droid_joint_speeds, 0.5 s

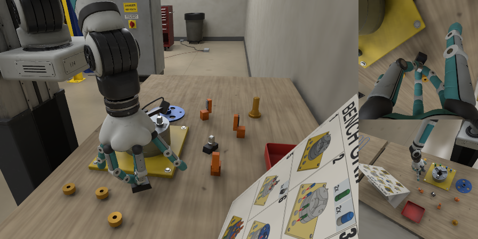R joints 41 36 110 3 33 43, 447 -322 59, 3 2 -100, 7 -100 -1, 8, tips 0 -11 146, 94 -31 144, 8 11 146, -6 9 146, -89 -29 145. Torso joints 755. Base. Camera 626 -697 392, -19 87 -46, 98 20 -4

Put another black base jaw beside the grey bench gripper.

[0.00, 0.10, -0.02, -0.01, -0.08, 0.02, 1.00, 0.000, 0.000, 0.000, 0.000, 0.000, 0.000, 0.000, 0.000, 0.000, 0.000, 0.000, 0.000, 0.000, 0.000, 0.000, 0.000, 0.000, 0.000, 0.000]
